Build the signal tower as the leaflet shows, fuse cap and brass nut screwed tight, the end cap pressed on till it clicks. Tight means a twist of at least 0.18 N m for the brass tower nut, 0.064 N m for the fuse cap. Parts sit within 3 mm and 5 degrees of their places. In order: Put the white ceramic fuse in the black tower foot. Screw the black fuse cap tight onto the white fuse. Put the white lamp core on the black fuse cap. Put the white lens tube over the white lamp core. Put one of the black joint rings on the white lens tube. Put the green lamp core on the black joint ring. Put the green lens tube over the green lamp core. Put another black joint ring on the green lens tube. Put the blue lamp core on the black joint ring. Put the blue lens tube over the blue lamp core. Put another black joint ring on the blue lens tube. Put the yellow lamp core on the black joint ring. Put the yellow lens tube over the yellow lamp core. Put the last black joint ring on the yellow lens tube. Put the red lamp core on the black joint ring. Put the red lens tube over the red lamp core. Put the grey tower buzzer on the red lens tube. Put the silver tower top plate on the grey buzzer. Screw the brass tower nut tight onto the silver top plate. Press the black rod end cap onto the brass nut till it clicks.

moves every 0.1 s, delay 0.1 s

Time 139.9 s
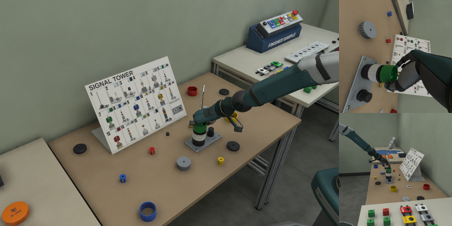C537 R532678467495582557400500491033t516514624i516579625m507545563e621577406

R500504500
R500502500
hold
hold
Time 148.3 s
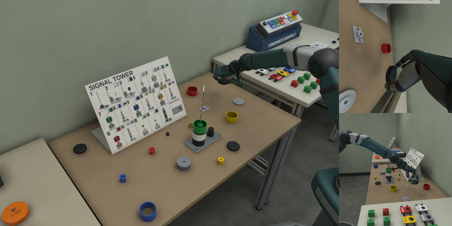C537 R568674551524582553409500542033t515514624i515579625m507544563e622595442

R484466462499495500500
R483466462499494500500
R483466463499494499500
R483466463499494500500
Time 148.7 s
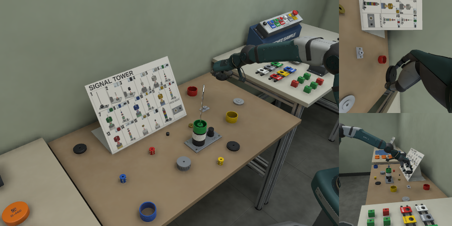C537 R561659535520582554406500535033t515514624i515579625m507544563e625585429

R483467462500494500500
R484468461500494500500
R485467462499494500500
R484467462499493499500
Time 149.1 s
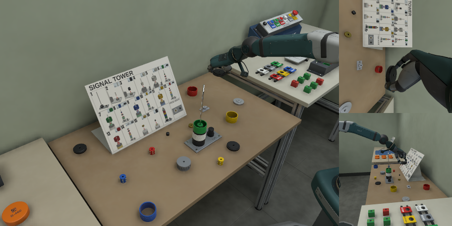C537 R554645519515582556403500526033t515514624i515579625m507544563e628578417

R482468461499493500500
R481469459500493500500
R481470459500492500500
R480471459499492500500
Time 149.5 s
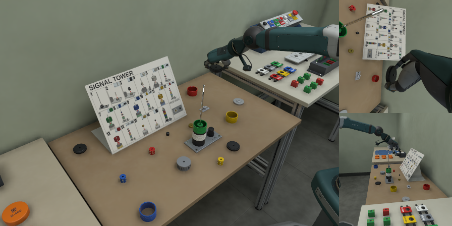C537 R547631502509582557401500515033t515514624i515579625m507544563e632574407

R480474458499492500500
R480478457500491500500t500515498i502485498m500501499
R481488456500491500500
R482498458499492500500
